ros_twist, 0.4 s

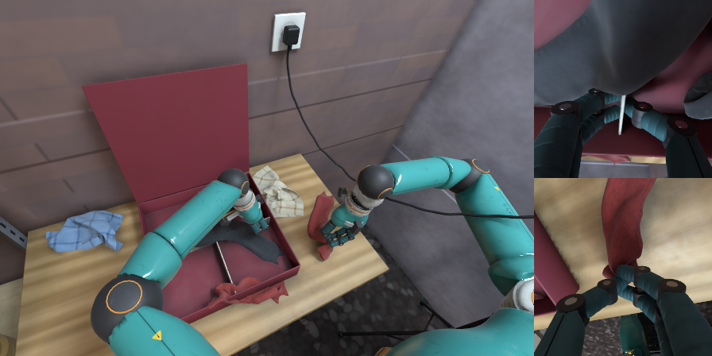R 430 -75 815, 0 15 -99, -31 -94 -14, 0, tips 0 -3 144, 12 1 146, -12 0 145. L 579 74 768, 0 -34 -94, 100 2 0, 0, tips 0 6 143, 12 -7 145, -12 -8 145. Base. Camera 224 278 1447, 56 -34 -75, -43 -90 8

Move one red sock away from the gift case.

right_twist: {linear: {x: -0.056, y: 0.012, z: -0.058}, angular: {x: 0.00, y: 0.00, z: 0.02}}
right_gripper: {position: 0.000}
right_thumb: {thumb_x: 0.000, thumb_y: 0.000, thumb_z: 0.000}
right_index: {index_x: 0.000, index_y: 0.000, index_z: 0.000}
right_middle: {middle_x: 0.000, middle_y: 0.000, middle_z: 0.000}
left_twist: {linear: {x: 0.000, y: 0.000, z: 0.000}, angular: {x: 0.00, y: 0.00, z: 0.00}}
left_gripper: {position: 0.000}
left_thumb: {thumb_x: 0.000, thumb_y: 0.000, thumb_z: 0.000}
left_index: {index_x: 0.000, index_y: 0.000, index_z: 0.000}
left_middle: {middle_x: 0.000, middle_y: 0.000, middle_z: 0.000}
cmd_vel: {linear: {x: 0.000, y: 0.000}, angular: {z: 0.000}}
